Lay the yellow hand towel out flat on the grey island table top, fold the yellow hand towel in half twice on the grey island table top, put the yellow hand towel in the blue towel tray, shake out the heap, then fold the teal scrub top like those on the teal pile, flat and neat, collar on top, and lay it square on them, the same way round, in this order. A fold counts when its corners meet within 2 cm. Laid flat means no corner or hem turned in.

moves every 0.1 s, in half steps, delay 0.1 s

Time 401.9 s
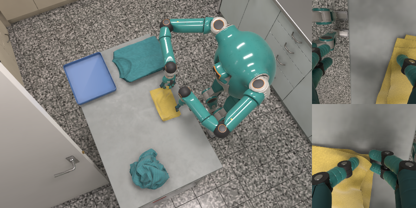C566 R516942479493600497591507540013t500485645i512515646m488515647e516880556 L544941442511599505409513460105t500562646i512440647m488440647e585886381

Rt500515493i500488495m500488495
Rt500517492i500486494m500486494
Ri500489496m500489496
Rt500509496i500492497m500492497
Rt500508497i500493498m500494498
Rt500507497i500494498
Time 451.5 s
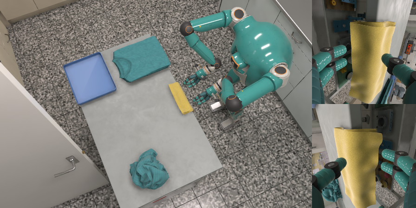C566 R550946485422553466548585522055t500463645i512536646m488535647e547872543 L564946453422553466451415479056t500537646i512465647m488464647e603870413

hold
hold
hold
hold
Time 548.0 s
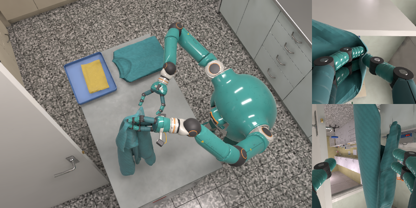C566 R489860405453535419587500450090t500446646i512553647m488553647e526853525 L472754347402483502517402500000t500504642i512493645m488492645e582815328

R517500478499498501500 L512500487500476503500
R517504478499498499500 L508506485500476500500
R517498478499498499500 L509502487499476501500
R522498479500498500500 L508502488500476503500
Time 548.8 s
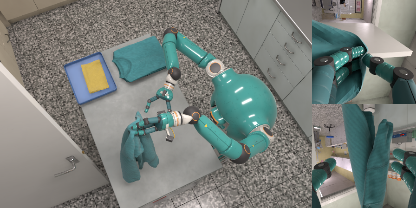C566 R497860395456534417588500453090t500446646i512553647m488553647e519856517 L477755341408479468519402508000t500504642i512493645m488492645e584811331

R521500476500498500500 L509500487500476503500
R520500478500496500500 L509500487500476503500
R519500479e486498479 L508502488499476501500
R517500478500498500500 L508504488499476501500
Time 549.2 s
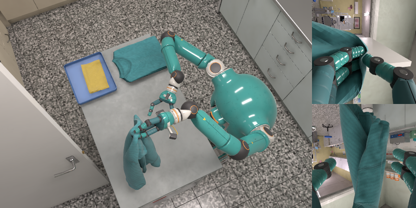C566 R501860391458534416589500455090t500446646i512553647m488553647e515856511 L479756338415478453519403511000t500504642i512493645m488492645e583810335

R517500478500498500500 L509502487499476501500
R516500479500496500500 L506502487500476503500
R519500479 L506502487500476503500
R519500479 L508502488499476501500
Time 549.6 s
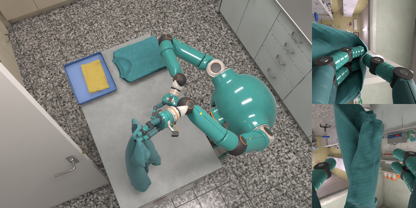C566 R505860386459534415590500457090t500446646i512553647m488553647e512857506 L481756334425476438518403515000t500504642i512493645m488492645e580810341

R519502476500498500500 L509502487499476501500
R519502476500496500500 L509502487500476503500
R517500481 L508502488500478503500
R512498489 L505500494499486501500
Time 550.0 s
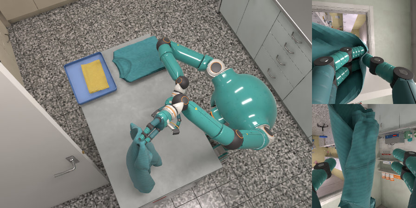C566 R509861381461534415591500458090t500446646i512553647m488553647e509858500 L483757331437475426517403519000t500504642i512493645m488492645e577811348

hold
R500500500
hold
hold
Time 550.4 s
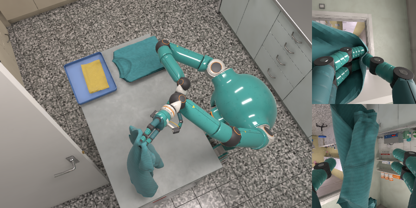C566 R510860380461534414591500459090t500446646i512553647m488553647e509858499 L483757331440474424516403520000t500504642i512493645m488492645e576811349

R500500500
hold
hold
hold
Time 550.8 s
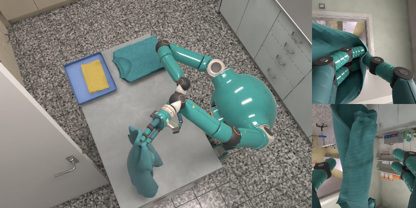C566 R510860380461534415591500459090t500446646i512553647m488553647e509858499 L483757331440474424516403520000t500504642i512493645m488492645e576811349

hold
hold
hold
hold
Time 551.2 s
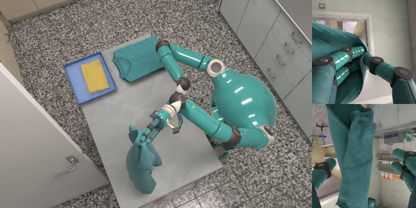C566 R510860380461534414591500459090t500446646i512553647m488553647e509858499 L483757331440474424516403520000t500504642i512493645m488492645e576811349

hold
hold
hold
hold
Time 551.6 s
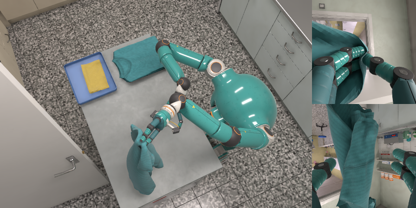C566 R510860380461534414591500459090t500446646i512553647m488553647e509858499 L483757331440474424516403520000t500504642i512493645m488492645e576811349

hold
hold
hold
hold
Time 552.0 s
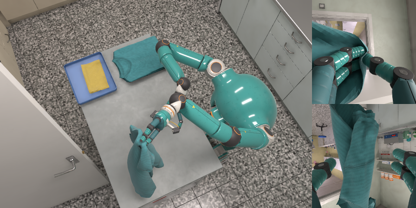C566 R510860380461534414591500459090t500446646i512553647m488553647e509858499 L483757331440474424516403520000t500504642i512493645m488492645e576811349

hold
hold
hold
hold
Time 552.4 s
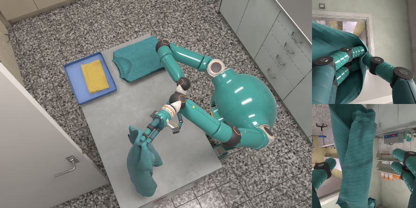C566 R510860380461534414591500459090t500446646i512553647m488553647e509858499 L483757331440474424516403520000t500504642i512493645m488492645e576811349

hold
hold
hold
hold
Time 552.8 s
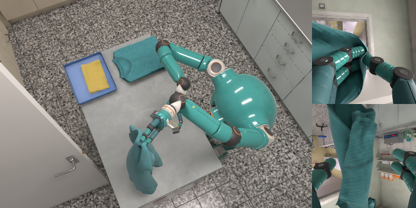C566 R510860380461534414591500459090t500446646i512553647m488553647e509858499 L483757331440474424516403520000t500504642i512493645m488492645e576811349

hold
hold
hold
hold
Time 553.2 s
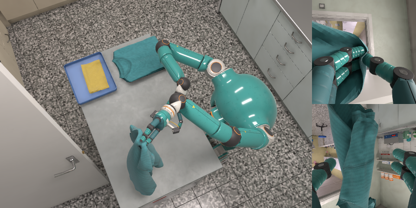C566 R510860380461534414591500459090t500446646i512553647m488553647e509858499 L483757331440474424516403520000t500504642i512493645m488492645e576811349

hold
hold
hold
hold
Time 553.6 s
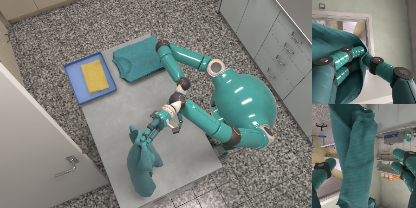C566 R510860380461534414591500459090t500446646i512553647m488553647e509858499 L483757331440474424516403520000t500504642i512493645m488492645e576811349

hold
hold
hold
hold
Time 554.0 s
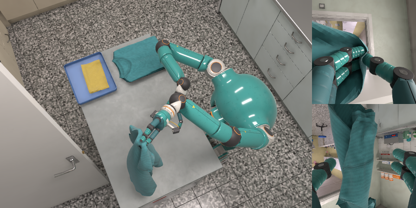C566 R510860380461534414591500459090t500446646i512553647m488553647e509858499 L483757331440474424516403520000t500504642i512493645m488492645e576811349

hold
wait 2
R489498515500498500500e513494528 L495500509500510500500
R482498529500496500500 L491500519500520500500
R478498536500494500500 L490498523500524500500
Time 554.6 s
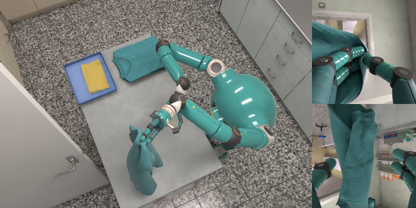C566 R508860382462534414591500459090t500446646i512553647m488553647e511857504 L482757332437474427517403519000t500505642i512493645m488492645e578810346

R478502536500494500500 L487500523501524499500
R478500534500494500500 L487498523501524499500
R478500534500494500500 L487498523501524499500
R478500534500494500500 L487498523500524500500
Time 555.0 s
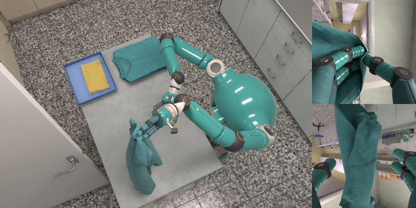C566 R504860390466534413593500463090t500446646i512553647m488553647e517856515 L479757337424476439519403515000t500504642i512493645m488492645e580810341

R479500535500494500500 L488496522500524500500
R478500534500494500500 L490496520501524499500
R478500534500494500500 L490498520500524497500
R478500534500494500500 L488498522499524499500m500515493
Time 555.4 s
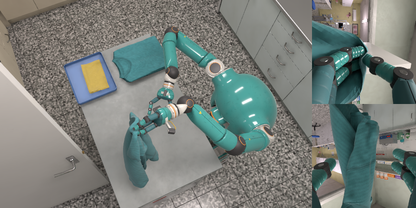C566 R499860397470534411595500468090t500446646i512553647m488553647e524855523 L477756342415477453521403511000t500504642i512493645m488492645e581811337

R479502535 L488496525500524500500
R476502535500496500500 L488496525501524499500
R476500535500494500500 L488498522501524499500
R475498531500494500500 L490500518500524500500e505504486
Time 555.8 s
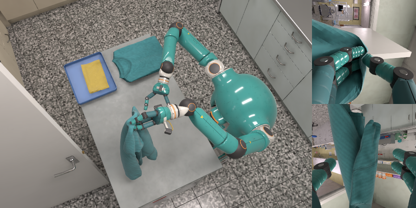C566 R494861404473534410596500471090t500446646i512553647m488553647e531853529 L474756348408478469521403507000t500504642i512493645m488492645e581812335

R476498527500494500500e518494513 L491500516500524500500
R474500525 L491498516500524500500
R474498528499496501500 L492496515500522503500
R474504528500494500500 L488502513500522503500
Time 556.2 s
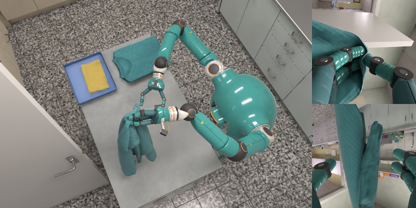C566 R489860410476534409597500474090t500446646i512553647m488553647e534852531 L472755352404477486523403503000t500504642i512493645m488492645e581813332

R473500527500494500500 L488502516500524500500
R474498525500496500500 L490500518500524500500
R474500525500496500500 L490500518499522501500
R473500527500496500500 L490500518499522501500
